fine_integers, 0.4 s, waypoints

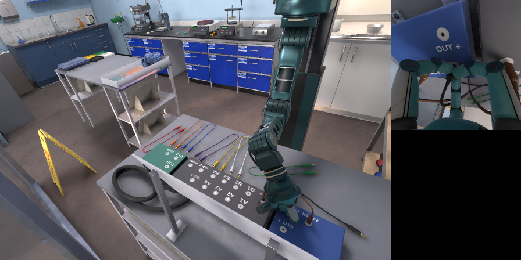R 640 195 887, -10 27 -96, -72 -69 -12, 6, tips 0 -14 137, 3 2 131, -13 8 137. Base. Camera 1043 224 1503, -59 -54 -60, -59 79 -12
63978,19479,88716,-26903,11207,2850,552,0,-1393,13725,342,197,13121,-1325,765,13669,0,0,0

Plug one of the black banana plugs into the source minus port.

64045,19391,88695,-26981,11278,2867,0,0,-390,13136,136,94,13021,-121,63,12879,-3,0,0
